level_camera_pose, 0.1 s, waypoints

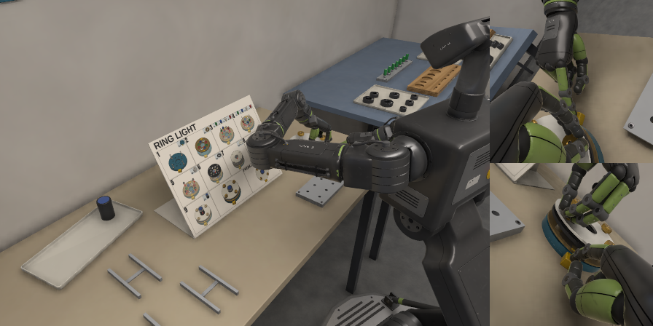R 367 772 1177, -30 95 12, -88 -32 36, 0, tips 33 78 94, 29 111 121, 5 40 64, -10 38 59, -22 38 55. L 252 710 1159, 0 100 -1, -94 0 -35, 5, tips 21 -38 122, 22 -53 123, 11 -62 124, -10 -43 56, -22 -41 51. Base. Camera 1614, -1 55 83, 100 2 0
R592693544470595512412468536000t500500500i500500500m500500500r500500500l500500500 L563678540500600499406500465005t500500500i500500500m500500500r500500500l500500500 B500500500

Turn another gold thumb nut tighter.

R592695544474596510411472536000t500500501i500486504r500500501 L562677541500600500405500469000t500467483i498515493m494519491l501501500 B500499500
